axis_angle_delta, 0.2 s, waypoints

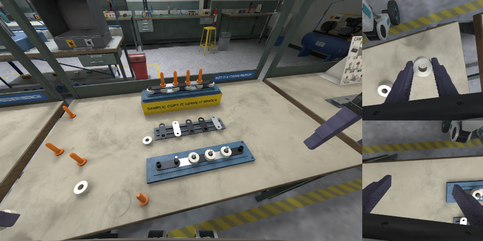R 315 -389 199, 0 0 -100, 0 100 0, 128. L 175 440 72, 0 0 -100, -7 100 0, 38. Base. Camera 150 0 451, 69 0 -72, 0 -100 0

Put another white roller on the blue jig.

right position: 0.0 0.0 0.0
left position: 2.7 -2.1 1.6; rotation: -0.88 0.44 0.18 0.1; gripper: 2.8
base: 0.0 0.0 0.0
